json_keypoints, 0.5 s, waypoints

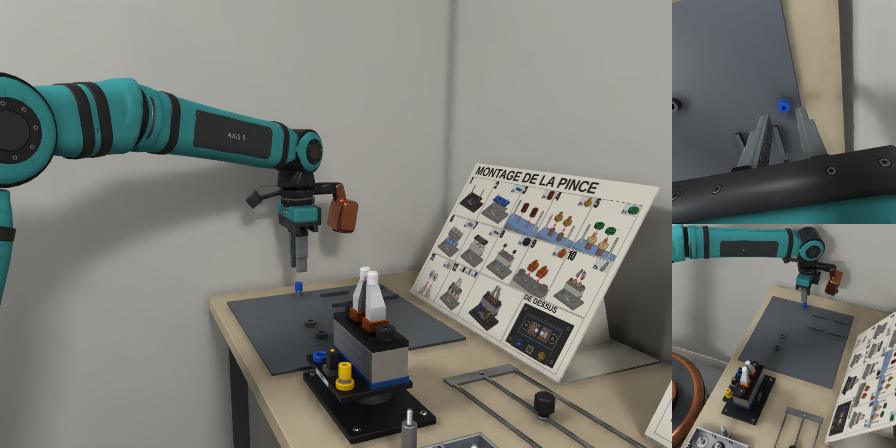R 716 284 74, 0 0 -100, 17 98 0, 28. Camera 221 -653 364, 52 83 -19, 85 -53 -1
{"arm": {"points": [715.8, 284.2, 194.0, 711.7, 260.4, 74.0, 720.1, 308.1, 74.0]}}

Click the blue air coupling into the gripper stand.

{"arm": {"points": [716.0, 284.4, 152.5, 711.6, 260.9, 32.4, 720.0, 308.6, 32.5]}}
